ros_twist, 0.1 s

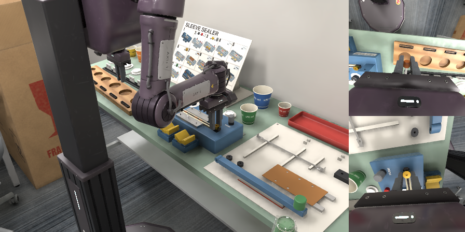R 326 -157 81, 0 -1 -100, -99 10 0, 21. L 249 296 150, 0 0 -100, 5 100 0, 17. Base. Camera -479 -870 779, 56 65 -52, 73 -68 -6

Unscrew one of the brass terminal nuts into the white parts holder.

right_twist: {linear: {x: -0.001, y: -0.008, z: 0.000}, angular: {x: 0.00, y: 0.00, z: 1.43}}
right_gripper: {position: 0.000}
left_twist: {linear: {x: 0.000, y: 0.000, z: 0.000}, angular: {x: 0.00, y: 0.00, z: 0.00}}
left_gripper: {position: 0.000}
cmd_vel: {linear: {x: 0.000, y: 0.000}, angular: {z: 0.00}}
